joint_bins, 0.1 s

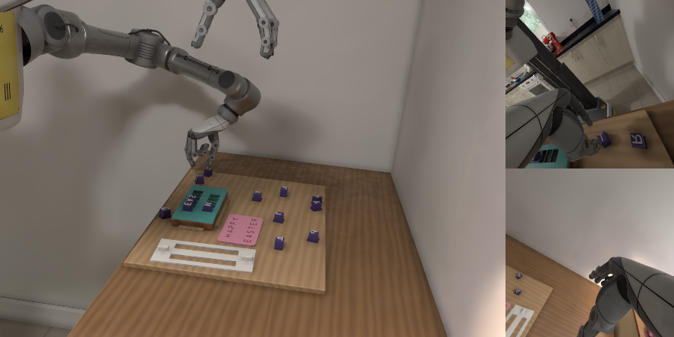R joints 103 40 -56 84 -108 98 -118, 630 6 1322, 0 0 -100, 100 0 0, 104, tips 9 -10 133, 25 112 135, 7 113 135, -11 113 131. L joints 21 80 -30 103 109 -104 -124, 404 517 918, 0 0 -100, 86 50 0, 15, tips 15 -29 134, 17 -73 135, 7 -47 80, -11 -44 71. Torso joints 781. Base. Camera 901 -885 1431, -22 92 -33, 96 27 9

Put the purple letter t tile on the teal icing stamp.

128 128 128 128 128 128 128 255 128 128 128 128 128 128 128 128 128 128 128 128 129 128 124 127 127 131 126 37 128 128 128 128 128 128 128 128 128 128 128 128 128 128 128 128
